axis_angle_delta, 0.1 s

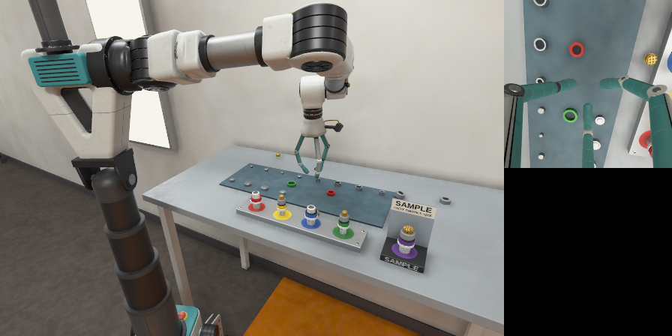R 273 -587 109, 7 -4 -100, -69 72 -7, 38, tips 0 -26 199, 22 13 199, -22 12 200. Base. Camera -648 -550 561, 89 18 -42, 16 -98 -8

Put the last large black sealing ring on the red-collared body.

position: 6.5 0.0 -0.9; rotation: 0.28 0.20 -0.94 7.4; gripper: 2.5; thumb: 0.0 0.4 -0.1; index: -0.4 -0.2 -0.1; middle: 0.5 -0.3 -0.1
base: 0.0 0.0 0.0
